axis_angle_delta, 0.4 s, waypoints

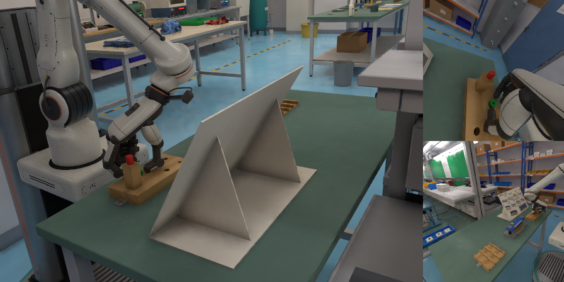R 380 -50 25, 0 -1 -100, -50 -87 1, 17, tips 24 39 155, 25 93 156, 8 62 105, -14 57 94, -30 56 84. Base. Camera 1080 -645 465, -57 73 -37, 81 59 -7

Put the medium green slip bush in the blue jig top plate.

position: 0.0 0.0 -0.1; rotation: 0.94 0.09 0.32 0.3; gripper: 0.9; thumb: 0.0 0.5 0.0; index: 0.0 -0.5 0.1; middle: 0.0 0.0 0.0; ring: 0.0 0.0 0.0; little: 0.0 0.0 0.0
base: 0.0 0.0 0.0
